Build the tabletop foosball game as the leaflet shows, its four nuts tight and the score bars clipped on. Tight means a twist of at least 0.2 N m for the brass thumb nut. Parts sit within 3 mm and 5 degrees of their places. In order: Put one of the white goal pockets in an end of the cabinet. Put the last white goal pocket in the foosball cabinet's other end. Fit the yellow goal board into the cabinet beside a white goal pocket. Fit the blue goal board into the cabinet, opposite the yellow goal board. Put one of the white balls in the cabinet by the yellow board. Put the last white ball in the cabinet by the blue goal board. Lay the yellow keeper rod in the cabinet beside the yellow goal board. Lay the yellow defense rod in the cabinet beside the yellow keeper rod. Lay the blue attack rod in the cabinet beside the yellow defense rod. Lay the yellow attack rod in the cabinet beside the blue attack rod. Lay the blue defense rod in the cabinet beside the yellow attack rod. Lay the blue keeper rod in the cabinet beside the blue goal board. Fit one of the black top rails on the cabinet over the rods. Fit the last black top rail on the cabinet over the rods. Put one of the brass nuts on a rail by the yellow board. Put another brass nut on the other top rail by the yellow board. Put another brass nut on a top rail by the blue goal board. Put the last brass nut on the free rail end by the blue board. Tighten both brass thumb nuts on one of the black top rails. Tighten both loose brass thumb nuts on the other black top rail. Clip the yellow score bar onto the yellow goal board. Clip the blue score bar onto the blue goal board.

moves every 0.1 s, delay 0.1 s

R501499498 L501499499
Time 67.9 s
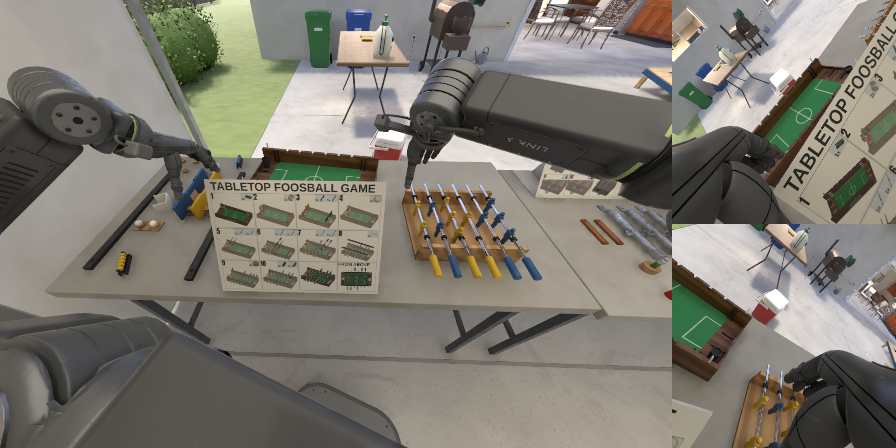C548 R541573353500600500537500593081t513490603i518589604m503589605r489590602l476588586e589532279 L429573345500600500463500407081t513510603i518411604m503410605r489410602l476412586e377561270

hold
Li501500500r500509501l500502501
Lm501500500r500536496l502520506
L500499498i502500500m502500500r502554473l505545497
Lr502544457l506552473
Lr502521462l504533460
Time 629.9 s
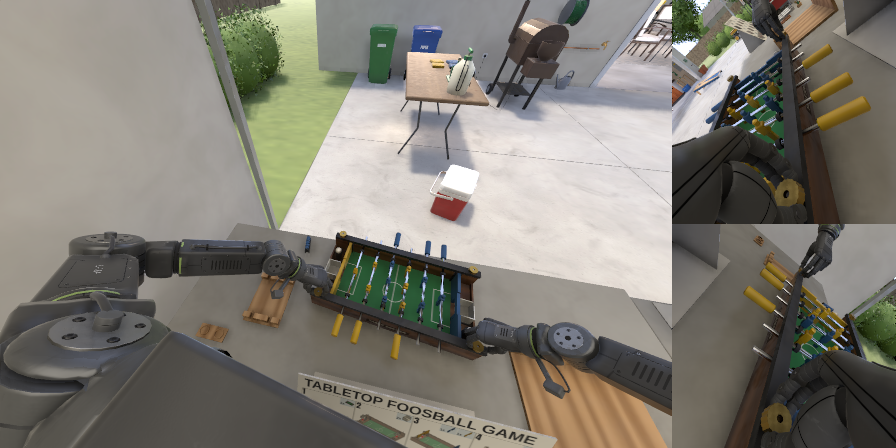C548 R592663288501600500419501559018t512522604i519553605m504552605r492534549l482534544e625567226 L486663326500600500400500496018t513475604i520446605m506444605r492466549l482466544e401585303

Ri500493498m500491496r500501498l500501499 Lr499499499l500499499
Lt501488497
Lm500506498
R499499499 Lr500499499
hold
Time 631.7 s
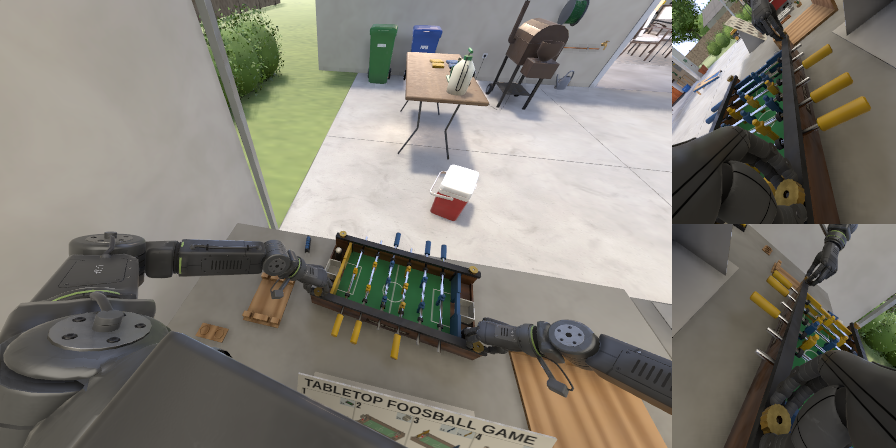C548 R591663288500600500413500550021t512520605i521555605m504553606r492535547l482535543e624569226 L486663326500600500400500496018t513475604i520446605m505444605r492464547l482465543e401585303

R500498499500436500500t501494500i500508500m500512499r500499503l500499503
R500499499500434500500m501510499e483506549
R501499499500434500500m501504500r500499505l501499504
R501500499500434499500i499502500l500500503
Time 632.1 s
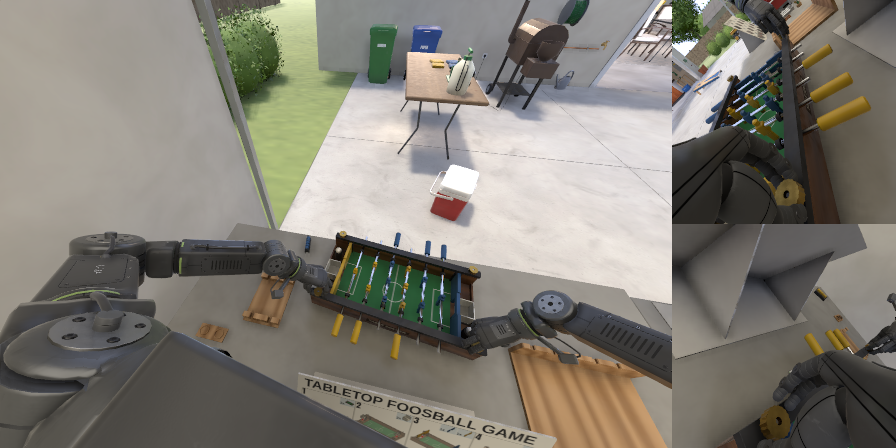C548 R591662287500600501401500487035t512515604i521562605m504563605r492535549l482534545e621571238 L486663326500600500400500496018t513475604i520446605m506444605r492464547l482465543e401585303

R500501500500434499500r500500503e478499546
R500502500499434499500r500500502l500500501e476493546
R500502500499437499500r500500502l500500501
R501501500499454499500e483492529
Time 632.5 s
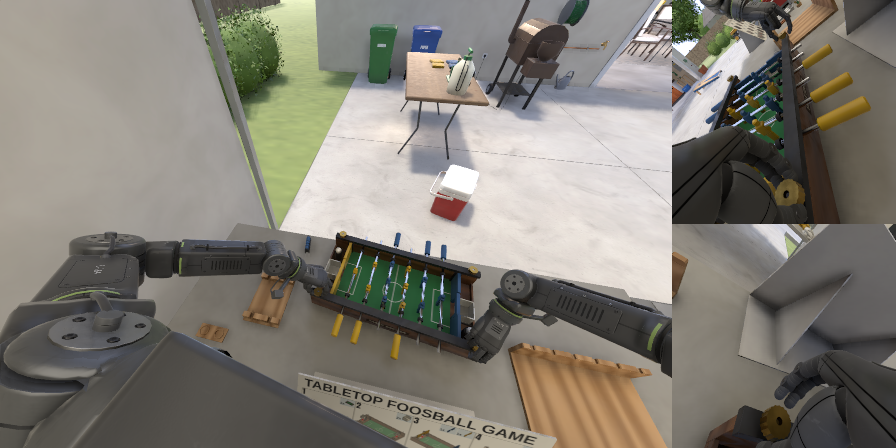C548 R591663287498600501443500418039t513513604i520564605m505565605r492534553l482534548e614571253 L486663326500600500400500496018t513475604i520446605m506444605r492464547l482465543e401585303

hold
Rr500500501l501499501
hold
hold
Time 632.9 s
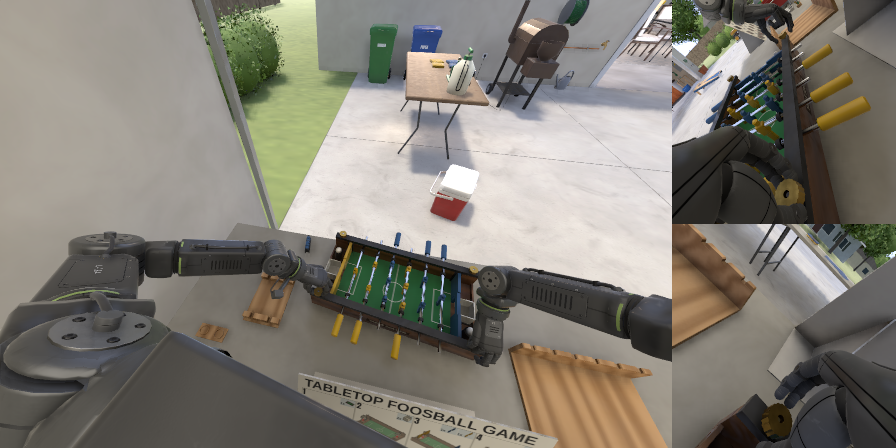C548 R592663287499600500479499402039t513513604i520564605m505565605r492534555l482533549e611569260 L486663326500600500400500496018t513475604i520446605m506444605r492464547l482465543e401585303

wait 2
R499499499500501500500t500503500i500498501m500497500
R499498499500502500500t500505500i500496501m500495500
R499499499500503500500t500505500i500496500m500495500
R499499499501504500500t500505500i500494500m500495500
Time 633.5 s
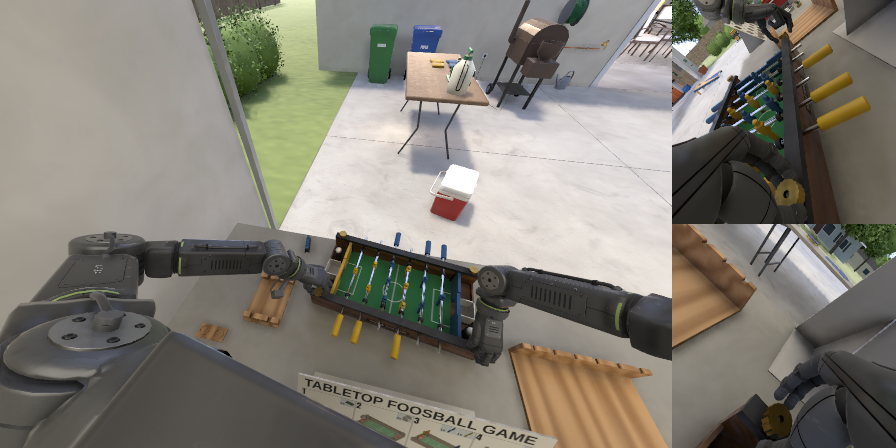C548 R592663287499600500479499402035t513516604i520563606m505562605r492534556l482533550e610569260 L486663326500600500400500496018t513475604i520446605m506444605r492464547l482465543e401585303

R499500499501504500500t500504500i500494500m500495500
R500499499500504500500t500504500m500495500
R500499499500504500500t500504500i500494500m500494500
R500499499500504500500t500502500i500494500m500494500
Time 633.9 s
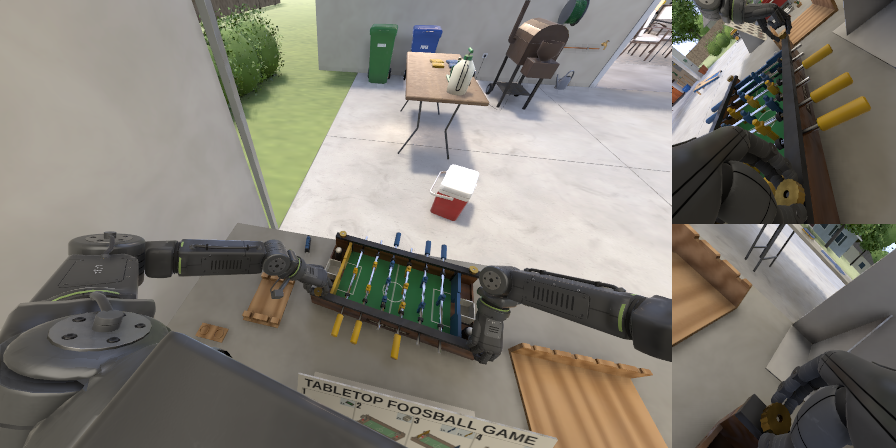C548 R591663287499600500475500403023t513520605i520556606m505556605r492534556l482533550e611569259 L486663326500600500400500496018t513475604i520446605m506444605r492464547l482465543e401585303

R499499499500506500500i500498499m500499499
R499499500500511500500t501507498i500497498m500497498r500500499
R499500500500528500500t501514496i499495498m500495497r500500497l500500498
R499499499500545500500t502516495i499492498m500493497e513503478
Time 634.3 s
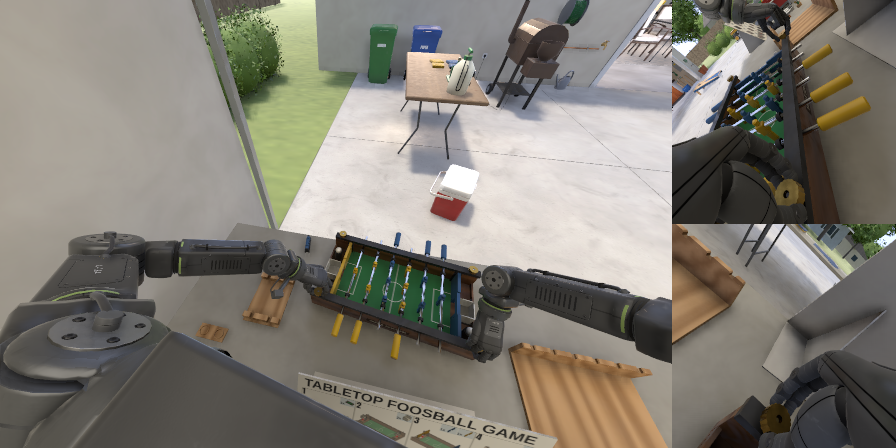C548 R591663287499600500468500405021t513521605i520555605m505554605r492534555l482533550e611570258 L486663326500600500400500496018t513475604i520446605m506444605r492464547l482465543e401585303

R500499499500559500500l501500498
R500499498500565500500i498491497r500500498l501500498e520499463
R500498498500567500500r500500498
R500498499500568500500t504515496r500500498l500500498
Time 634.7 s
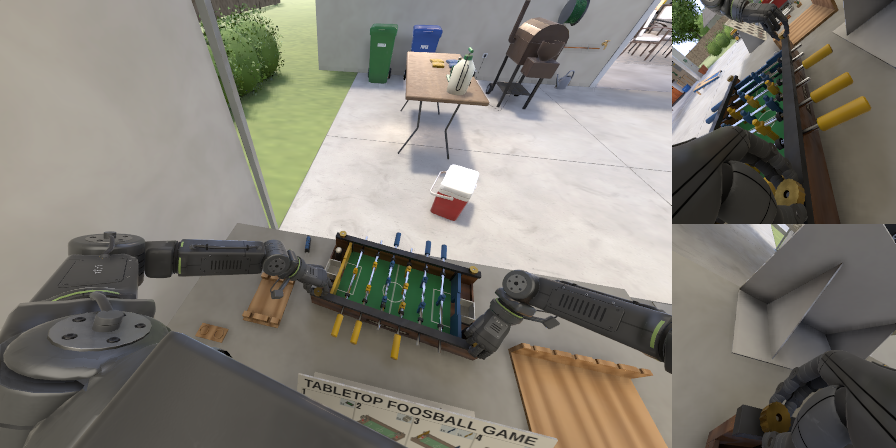C548 R591663287500600500423500437017t511523604i520553605m506552604r492534552l483533547e616571250 L486663326500600500400500496018t513475604i520446605m506444605r492464547l482465543e401585303

R500498499500568500500e518494453
R500498499501569500500t505516496i499493498r500500498l500500498
R500498498501569500500
R499499498501565501500
